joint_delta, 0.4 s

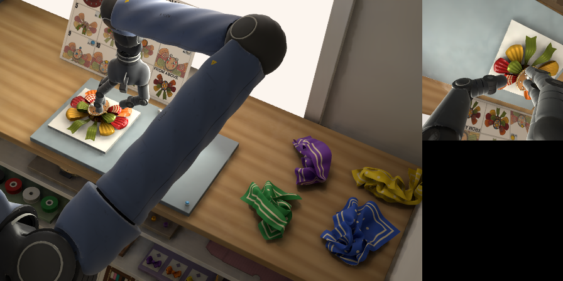R joints 122 19 -116 109 -66 23 70, 696 0 91, 0 0 -100, -31 95 0, 41, tips 0 16 158, 15 79 179, -15 80 178. Torso joints 554. Camera -436 -730 1416, 63 27 -73, 47 -88 8

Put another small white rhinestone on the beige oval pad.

R498501500500501499500499t500500500i500500500m500500500
